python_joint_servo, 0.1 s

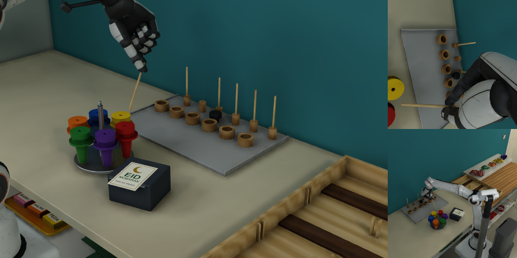R joints -19 6 87 -43 75 -37, 616 85 260, -3 -56 -83, 84 43 -32, 0, tips 21 53 177, 23 76 178, 9 62 94, -14 59 84, -31 58 76. Torso joints 426. Base. Camera -351 -1011 779, 66 61 -44, 68 -73 0
arm.servo_j([-0.323, 0.100, 1.526, -0.745, 1.306, -0.653])
arm.gripper.move(0.000)
arm.move_thumb(0.021, 0.053, 0.177)
arm.move_index(0.023, 0.076, 0.178)
arm.move_middle(0.009, 0.062, 0.094)
arm.move_ring(-0.014, 0.059, 0.084)
arm.move_little(-0.031, 0.058, 0.076)
torso.move(0.426)
base.move(0.000, 0.000, 0.000)

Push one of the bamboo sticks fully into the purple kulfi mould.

arm.servo_j([-0.400, 0.005, 1.635, -0.926, 1.372, -0.436])
arm.move_thumb(0.022, 0.058, 0.175)
arm.move_index(0.024, 0.071, 0.177)
arm.move_ring(-0.015, 0.059, 0.083)
arm.move_little(-0.030, 0.058, 0.076)
